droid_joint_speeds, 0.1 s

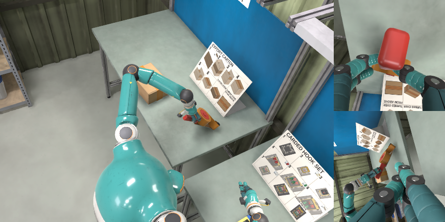R joints 93 103 -86 126 -23 26 -61, 422 -181 291, 40 81 -43, -19 -38 -90, 0, tips 0 23 142, 12 17 157, -12 17 157. L joints 110 89 -101 121 -91 68 153, 446 318 183, 32 5 -95, -15 99 0, 20, tips 0 11 143, 12 -19 145, -12 -33 143. Torso joints 487. Base. Camera -234 -545 1571, 32 54 -78, 90 -44 6

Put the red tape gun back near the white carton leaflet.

[-0.01, 0.00, 0.00, 0.00, 0.01, 0.00, -0.01, 1.00, 0.000, 0.010, -0.010, 0.000, 0.000, 0.000, 0.000, 0.000, 0.000, -0.19, -0.05, -0.09, 0.18, -0.10, -0.04, 0.17, 0.96, 0.000, 0.000, 0.000, 0.000, 0.000, 0.000, 0.000, 0.000, 0.000, 0.000, 0.000, 0.000, 0.00]
